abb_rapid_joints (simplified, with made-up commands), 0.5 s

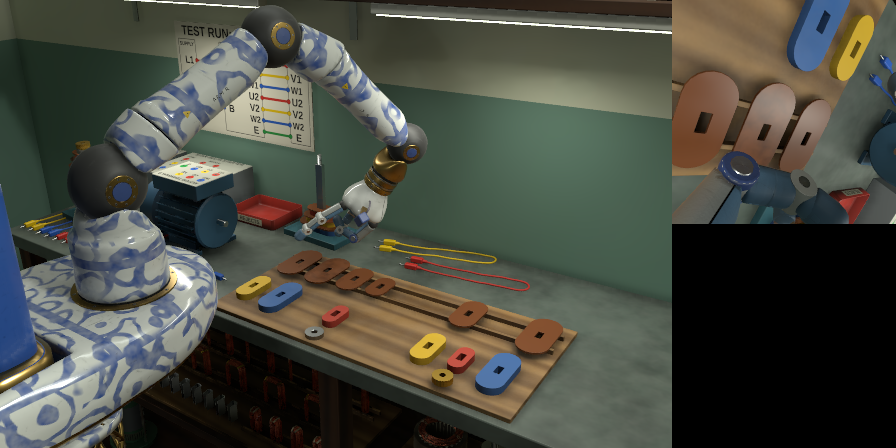R joints 16 53 -11 85 30 73 -130, 491 -85 101, -24 49 -84, 9 87 49, 98, tips 0 27 98, 71 41 147, -53 31 146. Torso joints 587. Base. Camera -528 -857 693, 73 55 -39, 59 -81 -3
MoveAbsJ [16.0,52.8,-10.7,85.1,30.4,73.1,-130.0], v10, fine, tool0;
g_MoveTo 98.0;
Set_thumb [0.0,27.0,98.1];
Set_index [71.3,40.7,147.1];
Set_middle [-53.5,31.1,146.3];
Set_torso [586.8];
Set_base [0.0,0.0,0.0];

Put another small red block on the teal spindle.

MoveAbsJ [15.3,55.6,-11.4,80.4,17.2,79.6,-142.2], v100, fine, tool0;
g_MoveTo 97.8;
Set_thumb [0.0,26.6,97.8];
Set_index [70.6,40.2,146.8];
Set_base [0.0,-0.1,0.0];
